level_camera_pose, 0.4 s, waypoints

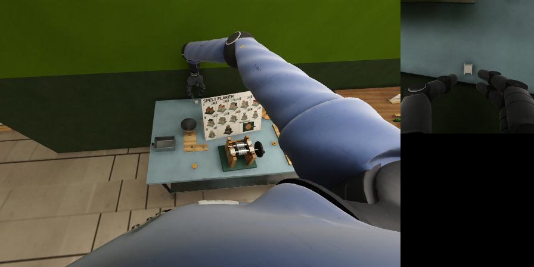R -34 820 898, 3 100 0, -98 3 -19, 42, tips 0 -33 176, 15 32 178, -15 31 178. Base. Camera 905, 0 84 54, 100 0 0
R492705475503600500402503481042t500500500i500500500m500500500 B500500500

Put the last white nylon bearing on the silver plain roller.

R491713474503600501402503481042i500499499
